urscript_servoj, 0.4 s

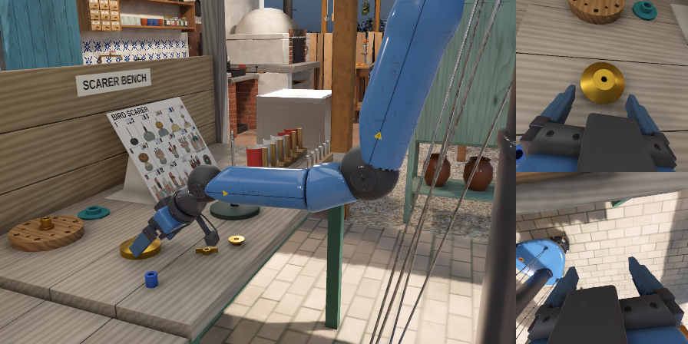R joints 72 27 79 0 -106 -72, 242 -703 126, 0 0 -100, 0 -100 0, 94. L joints -3 7 80 8 -42 -12, 630 160 35, 69 -14 -71, -20 -98 0, 94. Torso joints 739. Base. Camera 77 982 464, 33 -90 -27, -94 -34 -2
servoj([1.2496, 0.4747, 1.3752, -0.0002, -1.8501, -1.2496]) # right
rq_move(0) # right
servoj([-0.0607, 0.1233, 1.3901, 0.1465, -0.7371, -0.2056]) # left
rq_move(0) # left
set_torso([0.739])
set_base([0.000, 0.000, 0.0000])

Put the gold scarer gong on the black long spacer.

servoj([-0.0632, 0.1529, 1.3320, 0.1485, -0.7085, -0.2083]) # left
